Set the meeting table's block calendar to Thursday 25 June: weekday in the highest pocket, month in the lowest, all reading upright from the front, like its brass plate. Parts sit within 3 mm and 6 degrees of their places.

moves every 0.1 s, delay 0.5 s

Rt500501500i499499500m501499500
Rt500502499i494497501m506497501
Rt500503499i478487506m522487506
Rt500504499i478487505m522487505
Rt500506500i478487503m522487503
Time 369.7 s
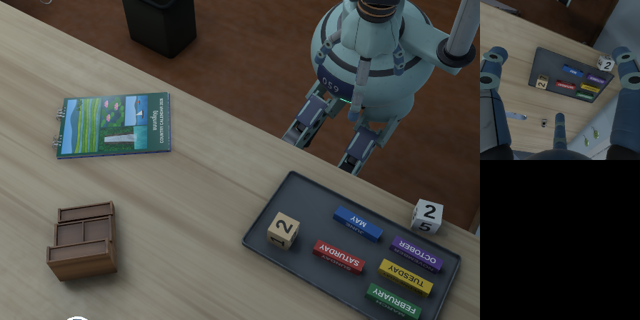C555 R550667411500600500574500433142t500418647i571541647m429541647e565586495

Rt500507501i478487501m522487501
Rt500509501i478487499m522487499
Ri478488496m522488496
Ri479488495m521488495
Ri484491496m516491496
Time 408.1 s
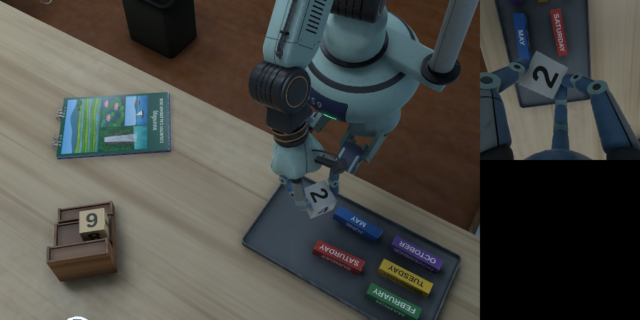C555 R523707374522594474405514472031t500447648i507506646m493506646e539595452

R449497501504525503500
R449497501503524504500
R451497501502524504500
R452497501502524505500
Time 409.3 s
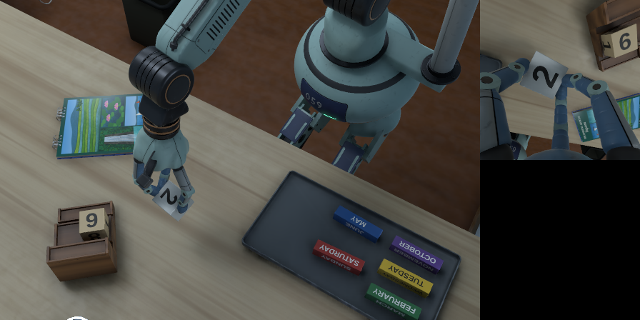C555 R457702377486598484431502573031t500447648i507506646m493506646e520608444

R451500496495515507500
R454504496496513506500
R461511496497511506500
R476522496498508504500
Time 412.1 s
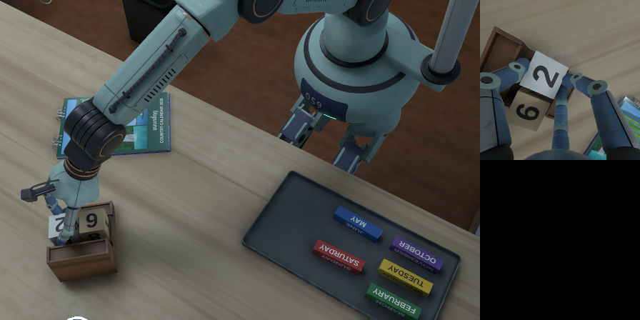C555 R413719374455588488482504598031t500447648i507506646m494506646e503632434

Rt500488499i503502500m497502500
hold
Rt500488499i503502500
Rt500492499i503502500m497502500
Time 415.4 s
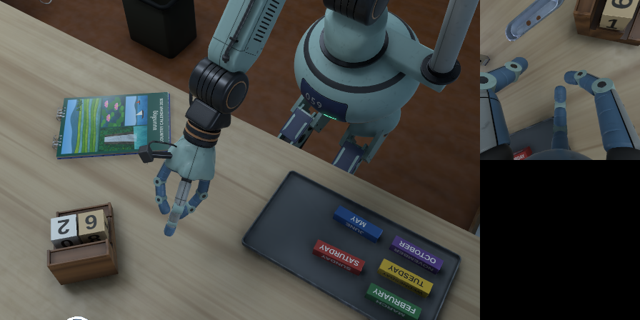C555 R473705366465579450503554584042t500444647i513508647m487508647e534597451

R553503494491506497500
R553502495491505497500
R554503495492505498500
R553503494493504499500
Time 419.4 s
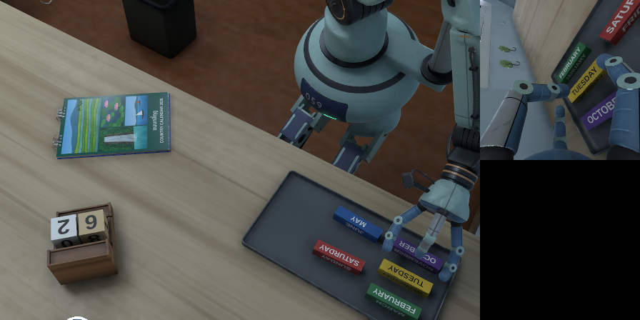C555 R579719349453549426526587541078t500509630i557533649m442533649e579611425

R494515495499500500500
R494519493t500499499
R495519493
R496516495t500499499
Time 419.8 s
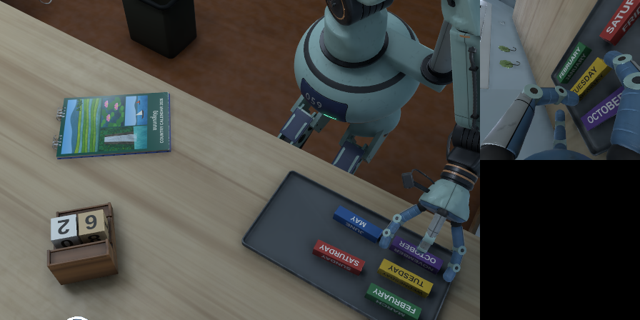C555 R579719349453549426526587541094t500521620i562536647m437536647e579611425

R497512496t500500498
R498507498t500500498
Rt500501497
Rt500501497
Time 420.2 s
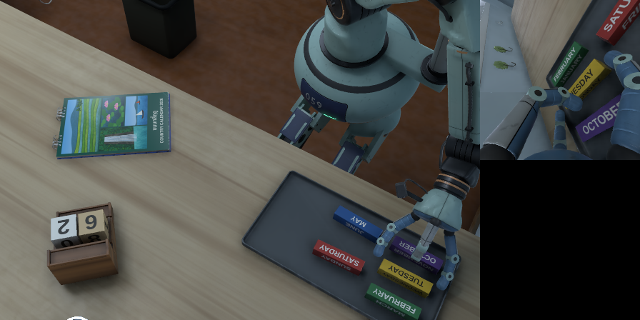C555 R576726347453548426526588541095t500522616i562536647m437536647e580617419

Rt500501497
Rt500501497i496498500m504497500
Rt500500497i488493502m512493502
Ri488493502m512493502
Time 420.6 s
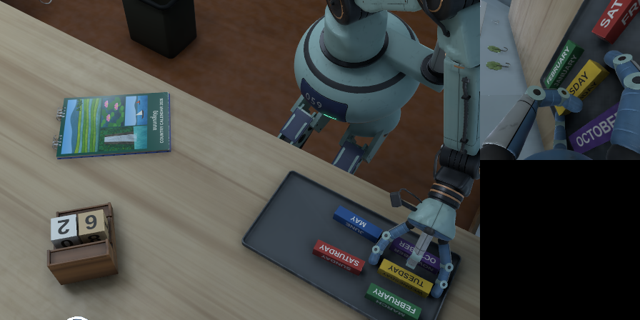C555 R575729346453548426526588541095t500522613i562536647m437536647e580620417

Rt500501500i488493502m512493502
Rt500500501i487494501m512494501
Ri487496501m512496501
Rt500499499i488498501m512498501
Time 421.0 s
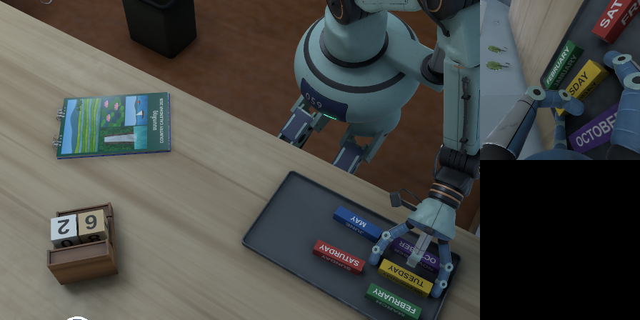C555 R575729346453548426526588541089t500524609i558534647m442534647e580620417

hold
Rt500499498
Rt500500498
hold
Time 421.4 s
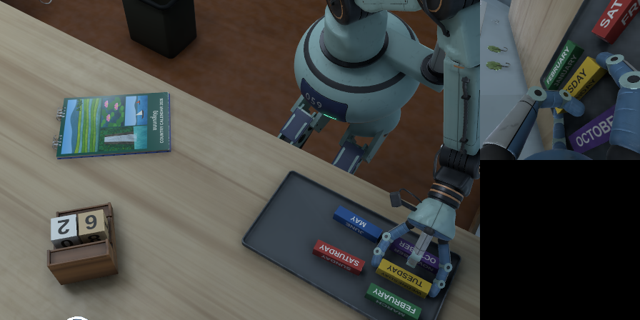C555 R575729346453548426526588541083t500523608i555529648m444529648e580620417

hold
R500490500
R498480500
R490474501501497498500
R480473501502495497500
R466481500506492497500
R455492499509490497500
R451499498511489498500
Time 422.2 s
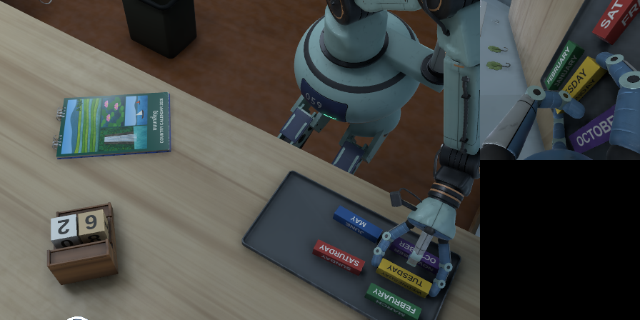C555 R575726345453548426526588541083t500523607i555529648m444529648e579616420

R452501497512487499500
R455501497513485500500
R456500498513483501500
R459500497514481503500
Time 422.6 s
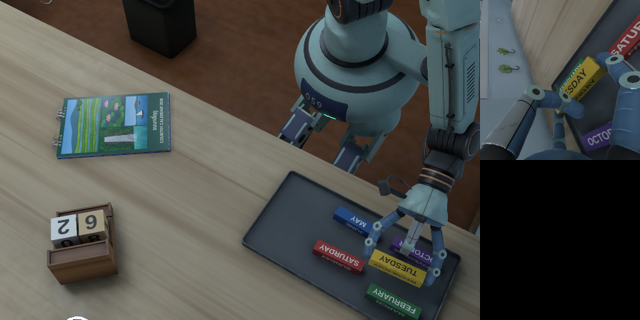C555 R565718346462554425525584548083t500523607i555529648m444529648e564606429

R460500497515480505500
R463501498515480506500
R467502499515480507500
R468503499516479509500
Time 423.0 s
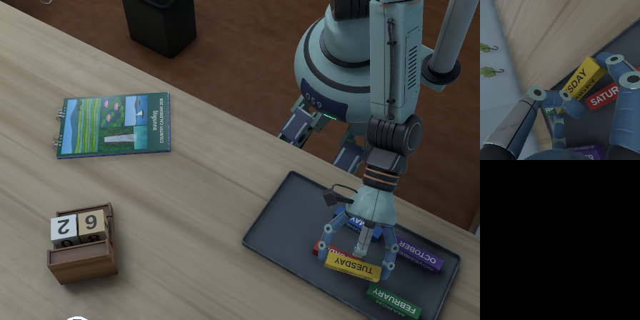C555 R545718345478568430514573567083t500523607i555529648m444529648e550602436

R469504500517479510500
R469505500518480511500
R470504501518481511500
R470504501519482512500
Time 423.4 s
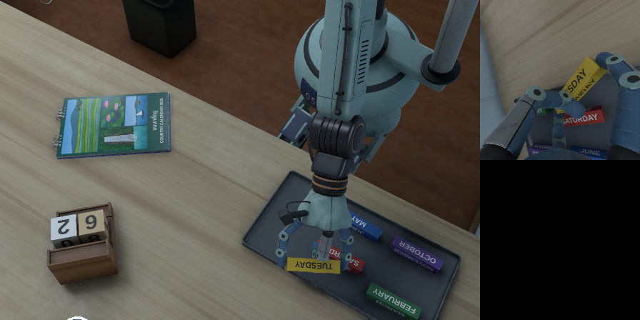C555 R528719344492581442486556581083t500523607i555529648m444529648e542603437

R470506501519484512500
R469508501520485513500
R469508501520486513500
R467508501520488513500
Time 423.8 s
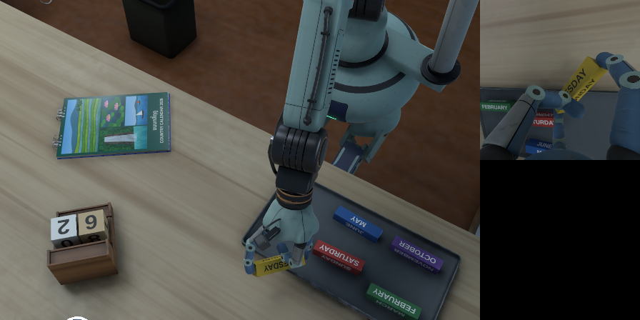C555 R515721345494593463453530583083t500523607i555529648m444529648e537608432

R466509502520491514500
R466513502518493513500
R469518501516495511500
R479523500514496509500
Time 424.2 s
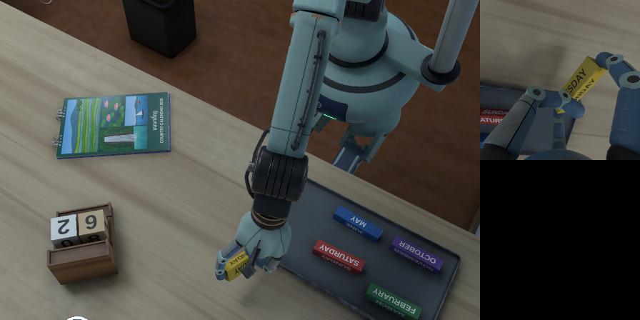C555 R501724347483598489432497573083t500523607i555529648m444529648e534618423

R490525500512496507500
R498524500509497504500
R500520500506499502500
R501513500
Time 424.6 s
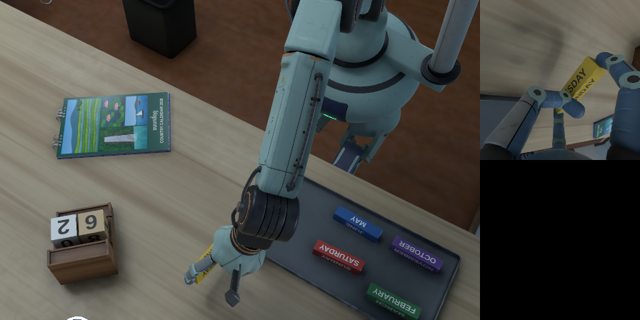C555 R485728349466593513426465558083t500523607i555529648m444529648e531633413

R501507499500499501500
R501503500
hold
hold
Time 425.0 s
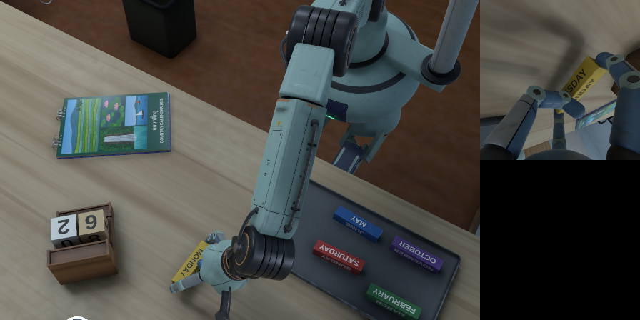C555 R481738349458587526427451547083t500523607i555529648m444529648e531646407

Rt500500502i505503500m495503500
Rt500500499i506504499m494504499
Ri507504499m493504499
Ri507504499m494504499
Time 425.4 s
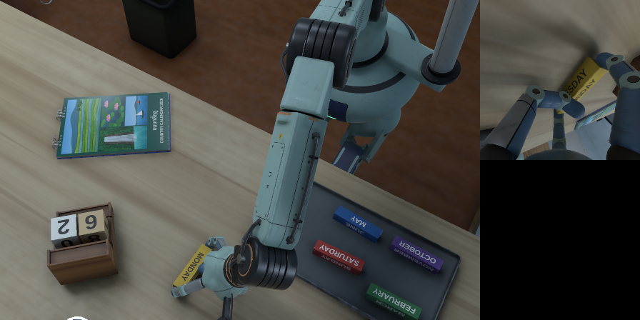C555 R481740349457586527427449546083t500523607i556530648m444529648e531647406

Ri504503499m496503499
Ri501502499m499502499
Ri499501499
Rt500500501m501501500
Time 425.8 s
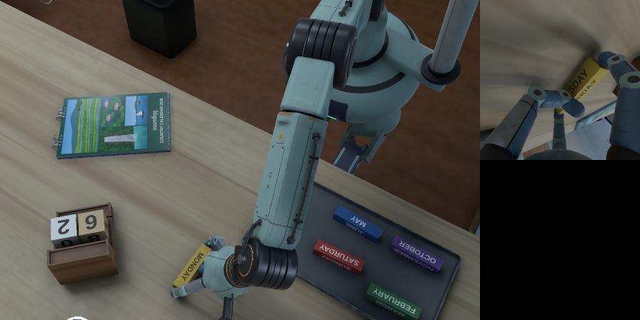C555 R481740349457586527427449546090t500523607i560532648m440532648e531647406

hold
Rt500500501
Rt500500501
Rt500500502
R500499500
